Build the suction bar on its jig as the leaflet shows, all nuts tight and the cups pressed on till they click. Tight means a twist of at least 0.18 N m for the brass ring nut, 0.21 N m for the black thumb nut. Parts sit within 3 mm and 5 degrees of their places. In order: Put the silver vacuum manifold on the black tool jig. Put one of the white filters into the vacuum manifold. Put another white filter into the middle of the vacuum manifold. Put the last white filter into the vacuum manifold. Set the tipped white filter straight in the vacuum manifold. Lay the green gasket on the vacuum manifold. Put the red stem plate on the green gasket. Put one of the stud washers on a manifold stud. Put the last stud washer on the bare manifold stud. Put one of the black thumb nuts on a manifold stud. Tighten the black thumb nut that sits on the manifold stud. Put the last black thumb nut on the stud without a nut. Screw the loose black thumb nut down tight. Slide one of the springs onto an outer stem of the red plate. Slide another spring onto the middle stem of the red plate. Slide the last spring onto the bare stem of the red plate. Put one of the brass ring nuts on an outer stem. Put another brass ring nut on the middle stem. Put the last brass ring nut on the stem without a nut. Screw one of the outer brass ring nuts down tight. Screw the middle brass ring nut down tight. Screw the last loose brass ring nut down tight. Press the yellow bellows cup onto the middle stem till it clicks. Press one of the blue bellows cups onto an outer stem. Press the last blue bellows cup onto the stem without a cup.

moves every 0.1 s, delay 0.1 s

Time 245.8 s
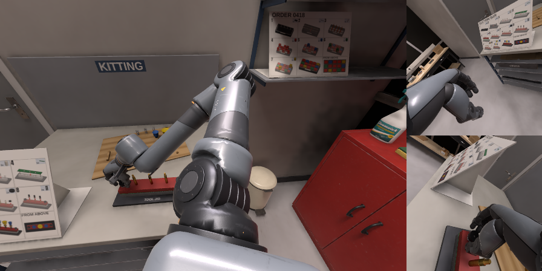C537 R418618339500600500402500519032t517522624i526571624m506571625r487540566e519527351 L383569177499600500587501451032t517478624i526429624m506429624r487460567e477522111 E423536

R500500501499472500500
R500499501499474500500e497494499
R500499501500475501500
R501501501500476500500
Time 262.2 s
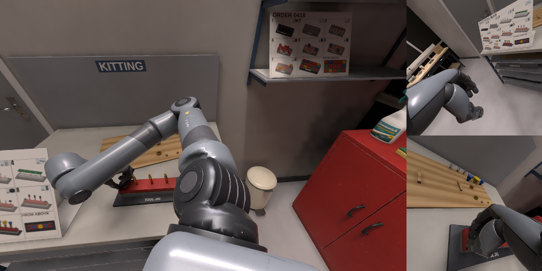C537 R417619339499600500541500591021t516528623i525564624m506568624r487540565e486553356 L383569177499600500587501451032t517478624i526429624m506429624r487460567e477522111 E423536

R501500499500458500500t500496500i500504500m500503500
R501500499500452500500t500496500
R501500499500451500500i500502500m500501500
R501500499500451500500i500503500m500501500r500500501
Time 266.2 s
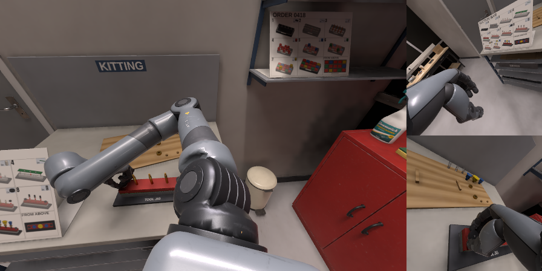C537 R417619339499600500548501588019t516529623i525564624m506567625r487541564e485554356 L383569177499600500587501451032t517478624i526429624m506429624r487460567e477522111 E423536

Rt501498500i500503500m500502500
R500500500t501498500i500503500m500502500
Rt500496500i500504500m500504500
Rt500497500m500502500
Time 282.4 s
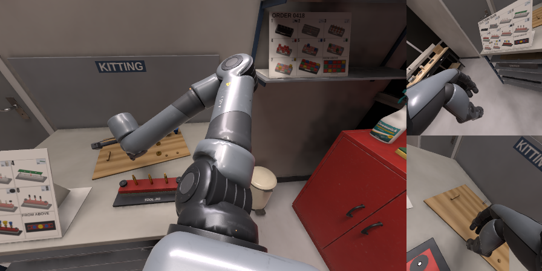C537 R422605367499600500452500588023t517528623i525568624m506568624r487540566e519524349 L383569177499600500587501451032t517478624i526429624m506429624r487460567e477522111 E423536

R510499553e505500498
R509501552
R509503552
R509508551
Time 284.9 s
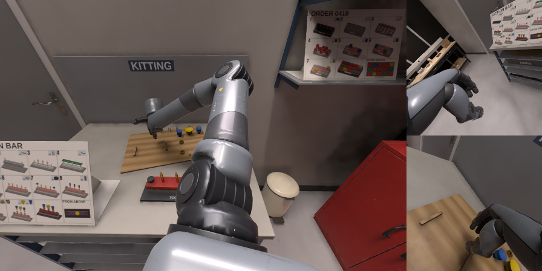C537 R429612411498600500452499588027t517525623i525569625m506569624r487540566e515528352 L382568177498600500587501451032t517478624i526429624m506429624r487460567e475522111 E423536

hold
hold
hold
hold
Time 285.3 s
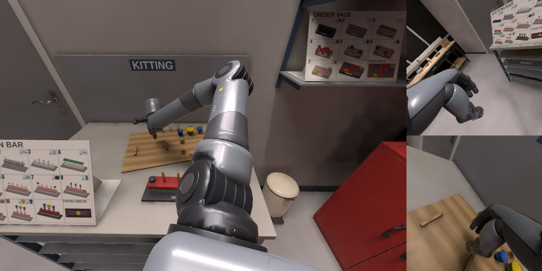C537 R430612411499600500452499588027t517525623i525569625m506569624r487540566e517528352 L383569177499600500587501451032t517478624i526429624m506429624r487460567e477522111 E423536

R502501510
R507502521
R513504534
R517507544
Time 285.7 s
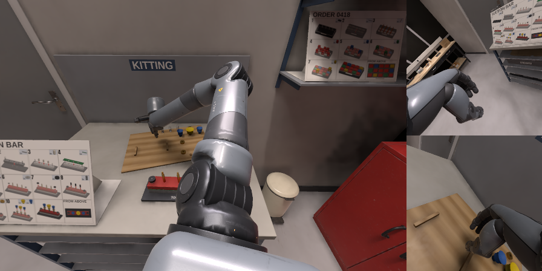C537 R432613417499600500452500588027t517525623i525569625m506569624r487540566e516530353 L383569177499600500587501451032t517478624i526429624m506429624r487460567e477522112 E423536

R518508549
R518510551
R518510550
R517510548
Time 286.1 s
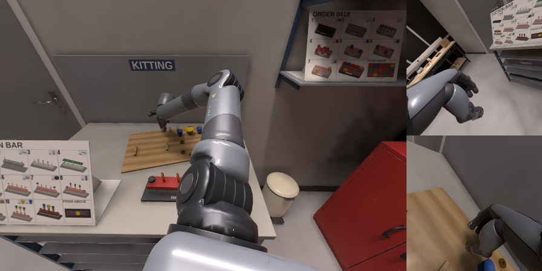C537 R439616436499600499452500588027t517525623i525569625m506569624r487540566e511536355 L383569177499600500587501451032t517478624i526429624m506429624r487460567e477522111 E423536

R514508538
R509507526
R505504514
hold
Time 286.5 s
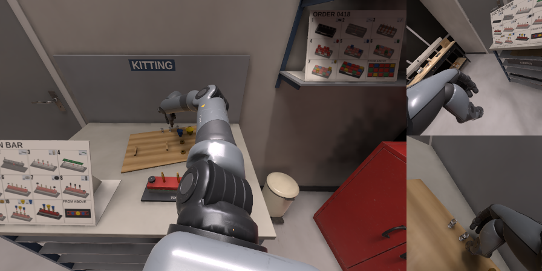C537 R445620452499600500452500588027t517525623i525569625m506569624r487540566e502546357 L383569177499600500587501451032t517478624i526429624m506429624r487460567e477522111 E423536

hold
hold
hold
hold
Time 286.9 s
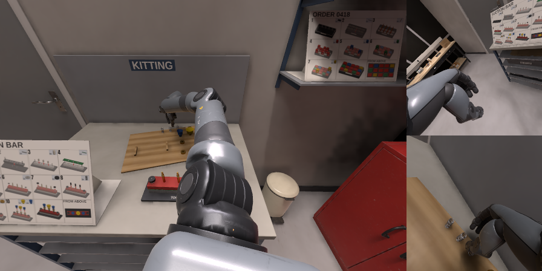C537 R445621453499600500452499588027t517525623i525569625m506569624r487540566e501548358 L383569177499600500587501451032t517478624i526429624m506429624r487460567e477522111 E423536

R494502495
R488504492
R491508493
R497513497
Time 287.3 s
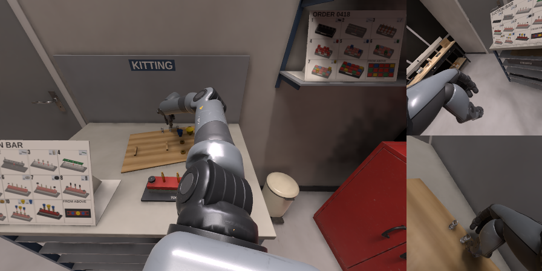C537 R442622452499600500452499588027t517525623i525569625m506569624r487540566e501547358 L383569177499600500587501451032t517478624i526429624m506429624r487460567e477522111 E423536

R500515500
R500514501
R500509500
hold
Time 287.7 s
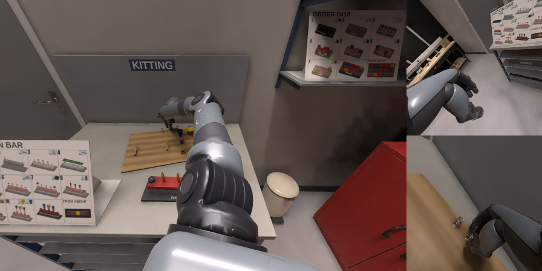C537 R442628451499600500452500588027t517525623i525569625m506569624r487540566e500550358 L383569177499600500587501451032t517478624i526429624m506429624r487460567e477522111 E423536

hold
Rt500504500i500497500m500498500
Rt500506500i500495500m500496500
Rm500496500
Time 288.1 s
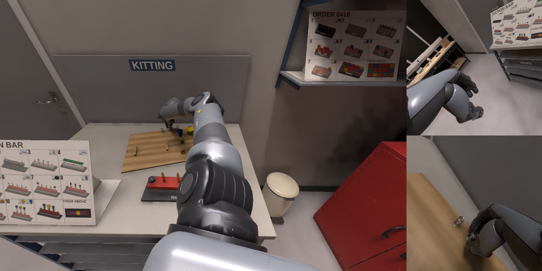C537 R442628451499600500452499588024t517526624i525567625m506568624r487540566e500551358 L383569177499600500587501451032t517478624i526429624m506429624r487460567e477522111 E423536

Rt500505500i500495500m500496500
Rt500504500i500495500m500496500
Rt500504500i500495500m500496500
Rt500504500i500495500m500496500
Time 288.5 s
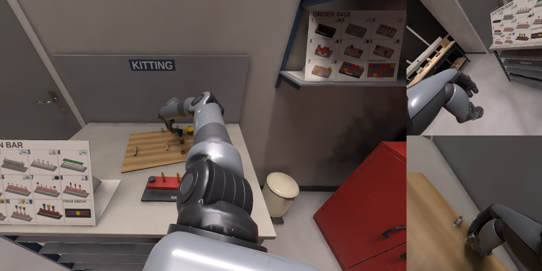C537 R442628451499600500452499588012t517533624i525561625m506563624r487540566e500551358 L383569177499600500587501451032t517478624i526429624m506429624r487460567e477522111 E423536

Rt500504500i500495500m500496500
Rt500499500i500499500m500495500
Rm500495500
Rt501505499i500497499m500500499
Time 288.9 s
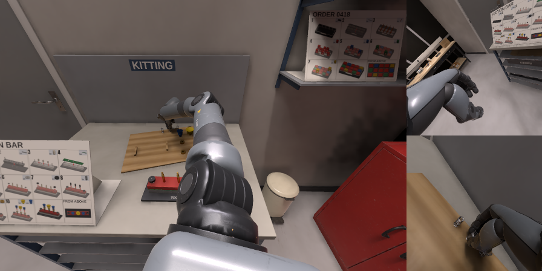C537 R442628451499600500452499588009t517533624i524558625m506558625r487540566e500551358 L383569177499600500587501451032t517478624i526429624m506429624r487460567e477522111 E423536

Rt501511497i500495499m500500499r500500497
Rt500508498i500496499m500501499
Rt500507498m500498499r500500497
Ri500495498r500500497
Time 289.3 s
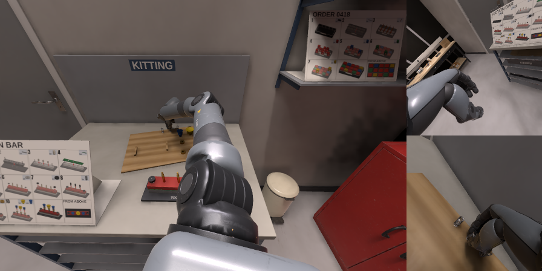C537 R442628451499600500452499588007t517535623i524558625m506559624r487540564e500551358 L383569177499600500587501451032t517478624i526429624m506429624r487460567e477522111 E423536

Rt501507498m500497499r500500497
Rt501508498r500500497
Rr500500497
Rm500497499
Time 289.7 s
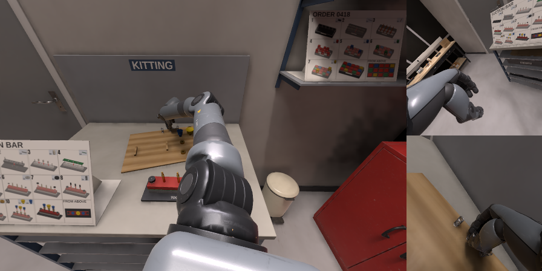C537 R442628451499600500452499588006t516535624i524557625m506559624r487540560e500551358 L383569177499600500587501451032t517478624i526429624m506429624r487460567e477522111 E423536

Rr500501498e505506501
Rt501509497r500501498e508510501
Re507512500 Le500501500
R499500500500499500500i500495498r500501499e506513499
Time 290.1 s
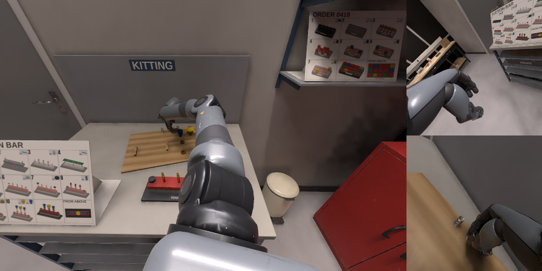C537 R442628451499600500452499588006t516535623i524557625m506559624r487541558e502553358 L383569177499600500587501451032t517478624i526429624m506429624r487460567e477522111 E423536

Re507513498
Re505514499
Re504514499
Re504517498
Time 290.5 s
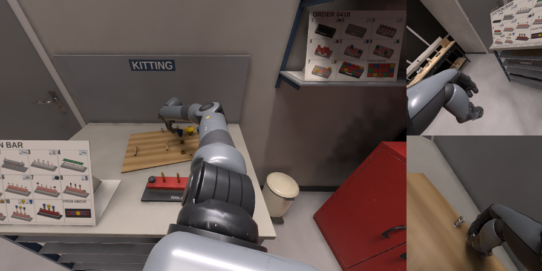C537 R442628451499600500451499587006t516536623i524557624m506559624r487542557e504559358 L383569177499600500587501451032t517478624i526429624m506429624r487460567e477522111 E423536

R499500500e503519497
Re502520496
Re500520496
R499500500e497520496
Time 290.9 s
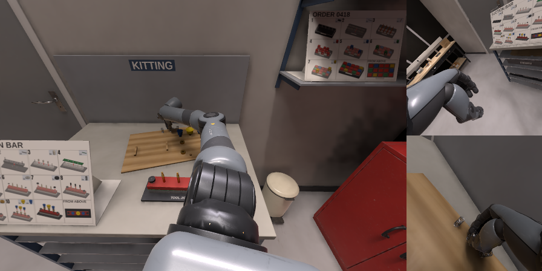C537 R442628451499600500452499587006t516536623i524557624m506559624r487542557e505567357 L383569177499600500587501451032t517478624i526429624m506429624r487460567e477522111 E423536

Rt501507498r500501499e495520495
R499499500e493521494
R499499500501500500500t502508498m500496498e491521494
Rt502510498i500494499e489520493
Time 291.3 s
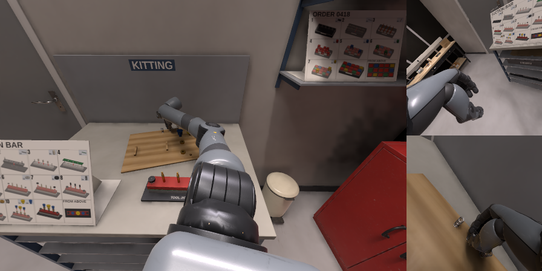C537 R442628451499600500452499588006t516535623i524557624m506559624r486543556e503575355 L383569177499600500587501451032t517478624i526429624m506429624r487460567e477522111 E423536

Rt502510497e485518493
R499499500e483516493
R499500500t501510497i499494498e485511494
Re492505497
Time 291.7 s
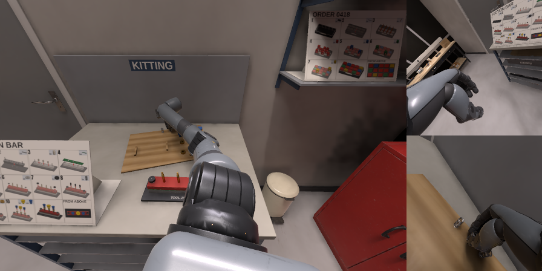C537 R442628451499600500452499588006t517536623i524557625m506559624r486543556e498583351 L383569177499600500587501451032t517478624i526429624m506429624r487460567e477522111 E423536

hold
hold
hold
R500499500
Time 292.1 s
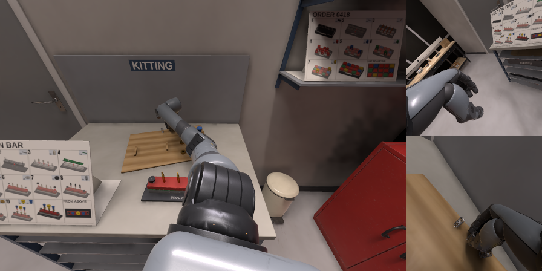C537 R442628451499600501452499588006t517535624i524557625m506559624r486543556e496585351 L383569177499600500587501451032t517478624i526429624m506429624r487460567e477522111 E423536

R500496500
R501492501
R501487501
R501483499
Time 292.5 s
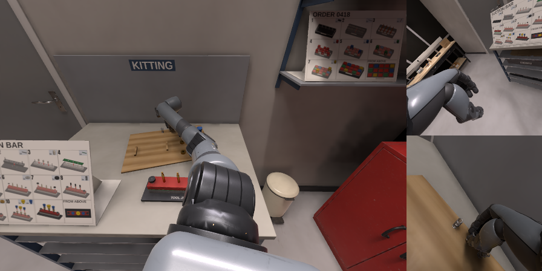C537 R442626451499600501452499588006t517535624i524557625m506559624r486543556e496584351 L383569177499600500587501451032t517478624i526429624m506429624r487460567e477522111 E423536

R502480495500495500500
R504479491500490500500
R507476484500485500500
R510474477499482500500
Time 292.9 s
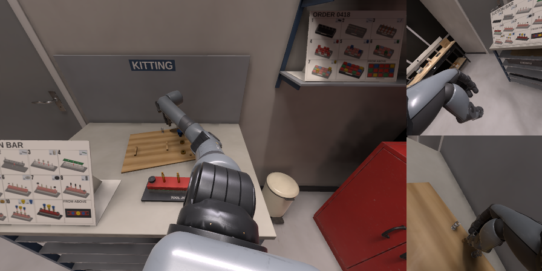C537 R443617448499600501443499582005t517535624i524557625m506559624r486543556e500583351 L383569177499600500587501451032t517478624i526429624m506429624r487460567e477522111 E423536

R512475471499481500500
R514477466499481500500
R516481462499481500500
R517483460499481499500
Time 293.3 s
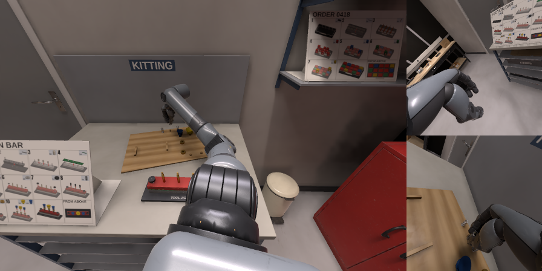C537 R449607435499600501422498563005t517535624i524557625m506559624r486543556e513586350 L383569177499600500587501451032t517478624i526429624m506429624r487460567e477522111 E423536

R517485458499481499500
R518486456499480500500
R519488455498480500500
R520489454498481500500
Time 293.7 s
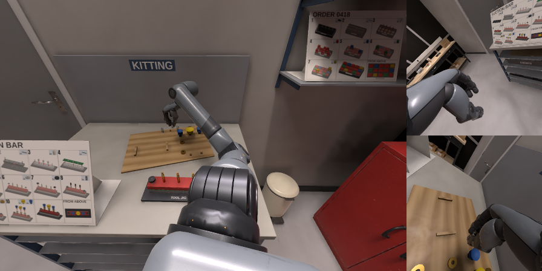C537 R457600417499600502408498538005t517535624i524557625m506559624r486543556e525591345 L383569177499600500587501451032t517478624i526429624m506429624r487460567e477522111 E423536

R520490453498481500500
R520491452499481499500
R520493452499481499500
R520494452498480499500e528499485
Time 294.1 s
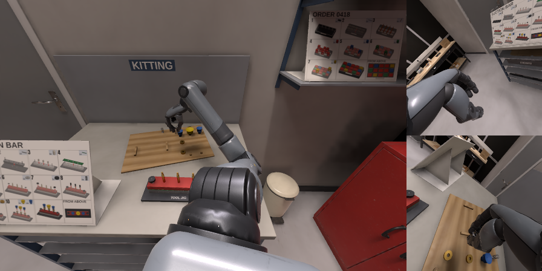C537 R465596396499600502401499511005t517535624i524557625m506559624r486543556e534596337 L383569177499600500587501451032t517478624i526429624m506429624r487460567e477522111 E423536

R520495453498480500500e538488484
R520496454498481500500e538485483
R520497454498481500500e533487482
R519498455498481500500i499493497e531486481
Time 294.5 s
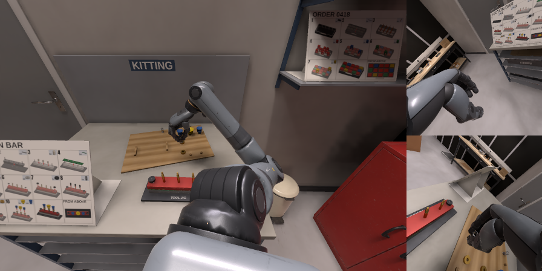C537 R474593376499600502402499482005t517535624i524557625m506559624r486543556e548593330 L383569177499600500587501451032t517478624i526429624m506429624r487460567e477522111 E423536

R518499457498481500500e524491481
R517501459499481499500e520492482
R516503461499481500500e519490483
R515504464498481500500e515494484
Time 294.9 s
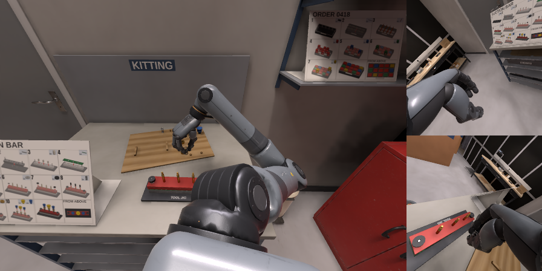C537 R482593356499600502412500452005t517535624i524557625m506559624r486543556e561587320 L383569177499600500587501451032t517478624i526429624m506429624r487460567e477522111 E423536

R513506469498481500500
R511508473499481500500
R508510480499483500500e508494493
R505510487499486499500e510486497
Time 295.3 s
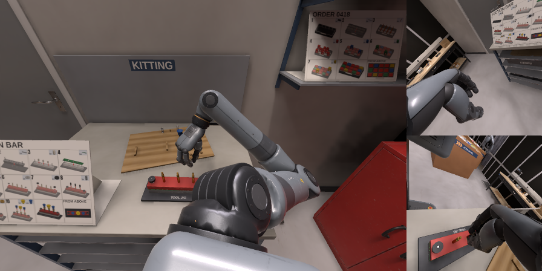C537 R487597344499600501429500430005t517535624i524557625m506559624r486543556e565587315 L383569177499600500587501451032t517478624i526429624m506429624r487460567e477522111 E423536

R503506493499492499500e506489500
R501502498499497500500e502496500
hold
R500500500
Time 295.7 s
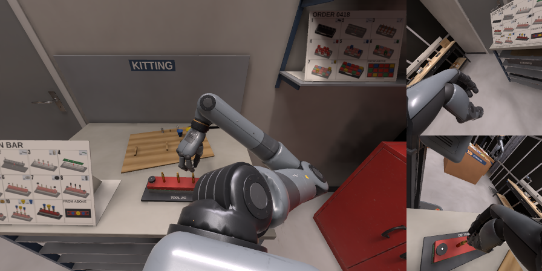C537 R488599342500600500434500425005t517535624i524557625m506559624r486543556e566584314 L383569177499600500587501451032t517478624i526429624m506429624r487460567e477522111 E423536

hold
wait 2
R500505501
R501510502
R501509501
